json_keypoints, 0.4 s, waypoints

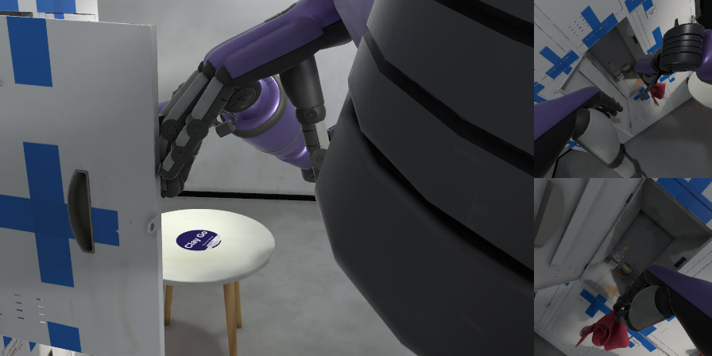R 927 -195 663, 29 2 -96, 95 7 29, 0, tips 25 70 218, 40 91 221, 7 89 219, -22 88 213, -48 91 191. L 662 3 815, 0 0 -100, -100 0 0, 168, tips 26 18 216, 37 -182 218, 7 -183 219, -22 -184 213, -49 -181 180. Camera 681 562 1010, -6 -94 -33, -100 5 6
{"right": {"points": [892.2, -197.5, 778.1, 917.7, -196.0, 660.4, 936.7, -194.6, 666.2], "thumb": [24.7, 69.9, 217.8], "index": [39.9, 90.6, 220.8], "middle": [6.9, 89.3, 218.7], "ring": [-21.5, 88.0, 213.0], "little": [-48.3, 91.2, 191.0]}, "left": {"points": [662.4, 2.9, 934.9, 568.3, 3.0, 815.0, 756.3, 2.9, 814.9], "thumb": [26.2, 18.5, 216.2], "index": [36.9, -182.4, 218.3], "middle": [6.9, -182.9, 219.2], "ring": [-21.9, -184.0, 212.8], "little": [-49.1, -180.7, 180.1]}}

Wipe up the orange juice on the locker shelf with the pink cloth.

{"right": {"points": [912.9, -186.8, 776.9, 938.1, -185.3, 659.1, 957.2, -183.7, 664.9], "thumb": [30.3, 107.6, 202.6], "index": [35.1, 67.3, 211.5], "middle": [8.2, 79.7, 214.6]}, "left": {"points": [662.4, 2.4, 935.2, 568.4, 2.5, 815.2, 756.4, 2.4, 815.2]}}
